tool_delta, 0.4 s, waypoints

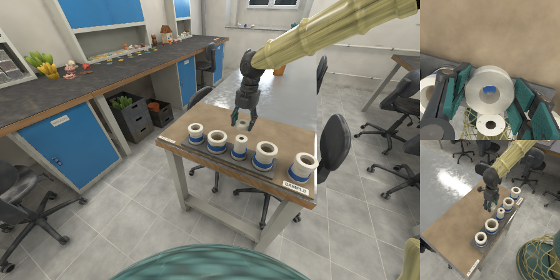R 142 385 539, 0 100 -1, 88 0 -47, 61. Base. Camera 1400, 0 67 74, 100 0 0

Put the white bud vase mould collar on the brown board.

R632455542500501500490 B500500500
